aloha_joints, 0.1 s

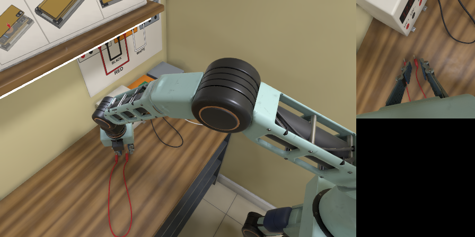R joints -13 61 -14 70 0 43 60, 687 3 59, 14 -19 -97, -80 -60 0, 29. Torso joints 408. Camera 306 336 761, 30 -60 -74, -89 -46 2
[-0.231, 1.071, -0.247, 1.217, 0.005, 0.744, 1.044, 0.21, 0.408]

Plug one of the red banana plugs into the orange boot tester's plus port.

[-0.232, 1.114, -0.239, 1.218, 0.005, 0.699, 1.037, 0.21, 0.408]
